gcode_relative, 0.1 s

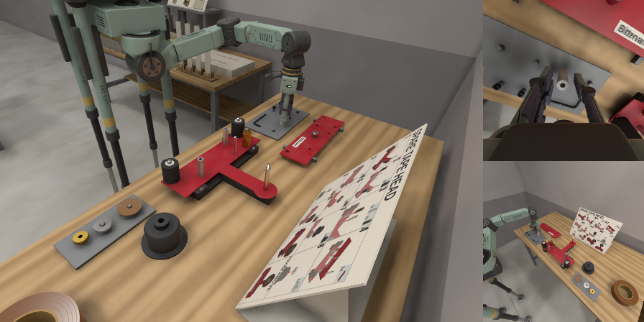R 645 305 55, 0 0 -100, 56 -83 0, 38. Base. Camera 1178 -444 522, -56 56 -61, 68 73 5

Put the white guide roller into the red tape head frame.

G91 G1 X0.0 Y0.0 Z0.0 A0.0 B0.0 C0.0 S7.7
